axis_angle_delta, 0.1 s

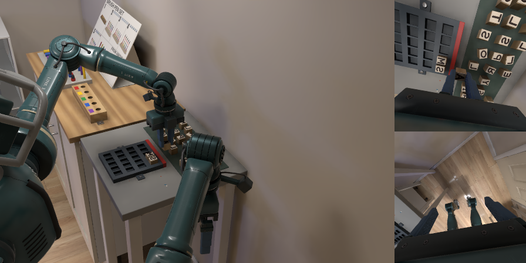R 478 -65 169, 0 0 -100, 0 -100 0, 110. L 439 398 69, 1 0 -100, 93 38 1, 23. Base. Camera 359 -667 837, 14 82 -56, 99 -14 3

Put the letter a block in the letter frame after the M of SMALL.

right position: 0.0 0.0 0.0; rotation: -0.61 -0.79 0.05 0.1
left position: -4.1 0.9 0.2; rotation: -0.37 0.64 -0.68 0.8; gripper: 1.4
base: 0.0 0.0 0.0
